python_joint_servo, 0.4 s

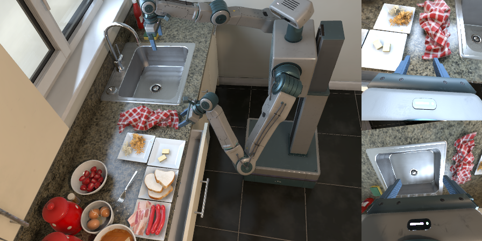R joints 113 -21 4 9 -116 24, 723 43 1230, 0 0 -100, 0 100 0, 110. L joints 29 41 131 -141 106 26, 558 375 1005, 71 4 -70, 3 -100 -2, 60. Torso joints 632. Camera 209 1201 2176, 24 -56 -80, -97 -20 -15
right.servo_j([1.978, -0.373, 0.076, 0.160, -2.023, 0.416])
right.gripper.move(0.110)
left.servo_j([0.503, 0.720, 2.283, -2.467, 1.847, 0.459])
left.gripper.move(0.060)
torso.move(0.632)

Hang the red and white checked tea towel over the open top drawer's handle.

right.servo_j([1.976, -0.374, 0.081, 0.160, -2.026, 0.417])
left.servo_j([0.501, 0.643, 2.294, -2.529, 1.886, 0.453])
